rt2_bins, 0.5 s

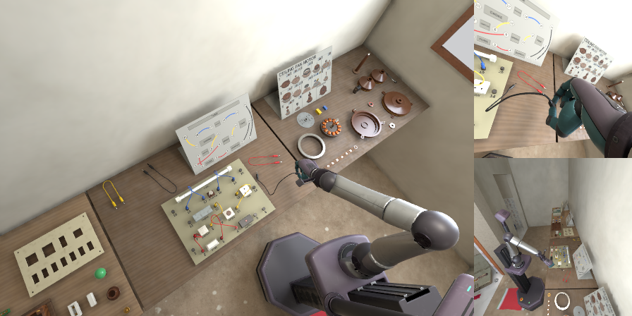R 473 78 239, 1 5 -100, 100 -10 0, 1, tips 17 35 106, 18 57 109, 6 44 67, -10 42 59, -22 41 53. Base. Camera 206 566 1323, 35 -20 -91, -31 -95 9

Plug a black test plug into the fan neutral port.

0 128 128 128 128 128 128 255 128 128 128 128 128 128 128 128 128 128 128 128 128 128 128 128 128 128
